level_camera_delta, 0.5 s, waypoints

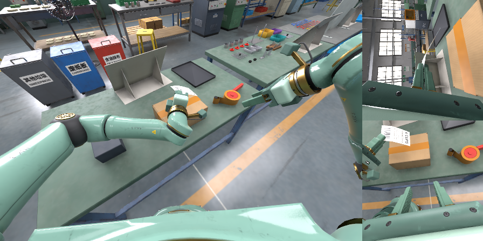R 236 275 304, -36 82 45, 77 0 64, 50. L -8 332 403, 2 15 99, -22 97 -14, 0. Base. Head -5 52. Camera 1358, 0 79 62, 100 0 0

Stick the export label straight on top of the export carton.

R449554588482505487476 L499591497500500500499 B500500500
